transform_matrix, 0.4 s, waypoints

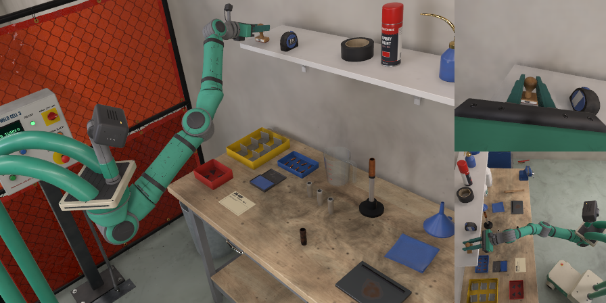R 566 779 694, 62 74 -27, 77 -64 0, 29. Camera 728 -1060 1280, -19 82 -54, 98 12 -16
matrix: 0.176 0.765 0.619 0.566 0.207 -0.644 0.736 0.779 0.962 -0.001 -0.272 0.694; gripper: 0.029

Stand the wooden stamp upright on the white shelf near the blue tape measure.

matrix: 0.177 0.766 0.619 0.566 0.209 -0.643 0.736 0.780 0.962 -0.001 -0.273 0.691; gripper: 0.000
